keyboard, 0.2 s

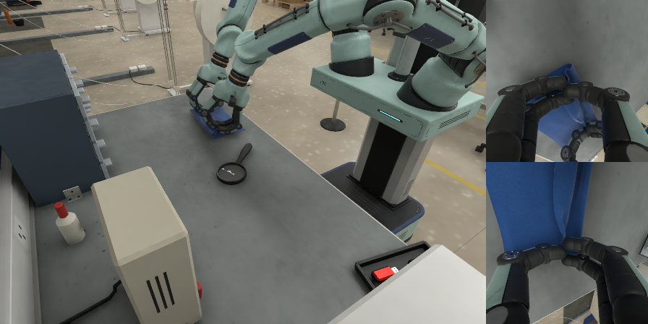R -155 517 970, -40 89 -23, -77 -46 -43, 0, tips 0 -12 157, 15 2 159, -15 1 159. L -88 517 845, -41 91 -4, -91 -41 -7, 0, tips 0 4 156, 15 -10 157, -15 2 158. Camera 532, 0 61 79, 100 -1 0

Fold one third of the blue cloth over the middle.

R> d3 w1 l1 L> d5 f1 w2
